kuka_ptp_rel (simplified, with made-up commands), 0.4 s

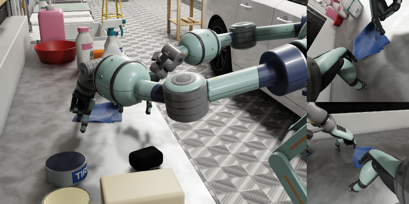R joints 81 -5 -90 66 -118 44 -103, 586 255 937, -19 52 -83, 97 25 -6, 53, tips 15 0 124, 15 93 125, 7 44 74, -10 40 66. L joints 72 51 -69 69 79 -55 -31, 692 392 919, 12 25 -96, -76 64 7, 54, tips 15 0 124, 15 -94 126, 6 -44 74, -10 -40 66. Torso joints 394. Camera -75 1180 1419, 50 -78 -37, -85 -53 -1

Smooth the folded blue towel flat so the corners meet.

R: PTP_REL {A1 -0.28, A2 -4.21, A3 -0.09, A4 -5.51, A5 0.87, A6 -0.78, A7 -1.56}
R: GRIP(53.2)
L: PTP_REL {A1 0.72, A2 0.88, A3 0.27, A4 1.95, A5 -0.33, A6 -1.22, A7 1.27}
L: GRIP(53.2)
